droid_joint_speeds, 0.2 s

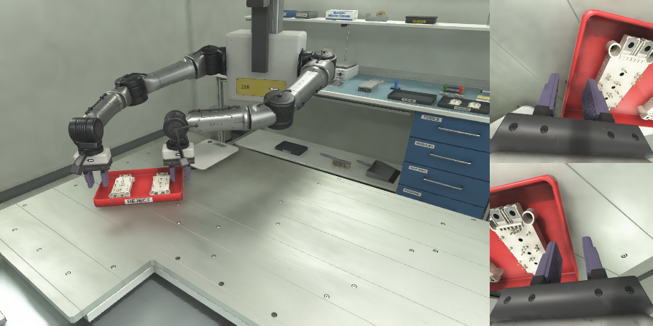R joints 78 35 -81 51 81 -85 -10, 681 -368 42, 0 0 -100, 43 -90 0, 32. L joints 78 -10 -85 54 76 -88 89, 570 -138 43, 0 0 -100, 43 -90 0, 36. Torso joints 379. Base. Camera 1424 341 576, -85 -26 -46, -29 96 0

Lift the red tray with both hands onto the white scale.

[-0.07, -0.07, -0.01, -0.14, -0.01, 0.07, -0.07, 1.00, -0.01, -0.05, -0.20, -0.18, 0.11, 0.18, -0.08, 1.00, -0.016, 0.000, 0.000, 0.00]
